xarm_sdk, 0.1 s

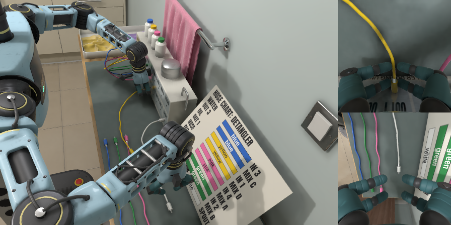R 417 -383 910, 0 0 -100, 100 0 0, 24, tips 19 -20 109, 19 20 109, -19 20 109, -19 -20 109. L 498 155 814, 14 0 -99, 3 100 1, 8, tips 19 11 109, 19 -12 109, -19 -14 109, -19 13 109. Base. Camera 224 -723 1590, 31 65 -69, 93 -34 10
right.set_servo_cartesian([416.6, -383.5, 910.5, 179.9, 0.0, 89.9])
right.set_gripper_position(183)
right.move_thumb(18.6, -20.0, 109.0)
right.move_index(18.6, 20.3, 109.3)
right.move_middle(-18.6, 20.3, 108.9)
right.move_ring(-18.6, -20.3, 109.3)
left.set_servo_cartesian([498.1, 154.5, 814.3, 179.7, 8.0, 178.4])
left.set_gripper_position(59)
left.move_thumb(18.6, 11.5, 109.1)
left.move_index(18.6, -12.4, 108.8)
left.move_middle(-18.6, -13.6, 109.1)
left.move_ring(-18.6, 13.3, 109.3)
base.move(0.0, 0.0, 0.0)

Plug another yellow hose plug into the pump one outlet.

right.set_servo_cartesian([416.6, -383.3, 910.5, 179.9, 0.1, 89.9])
right.move_thumb(18.6, -20.4, 109.0)
right.move_index(18.6, 20.8, 108.8)
right.move_middle(-18.6, 20.6, 108.8)
right.move_ring(-18.6, -20.9, 108.6)
left.set_servo_cartesian([498.1, 154.2, 814.4, 179.7, 8.0, 178.4])
left.set_gripper_position(0)
left.move_thumb(18.6, 6.5, 109.1)
left.move_index(18.6, -7.4, 108.8)
left.move_middle(-18.6, -14.6, 109.7)
left.move_ring(-18.6, 14.3, 109.3)
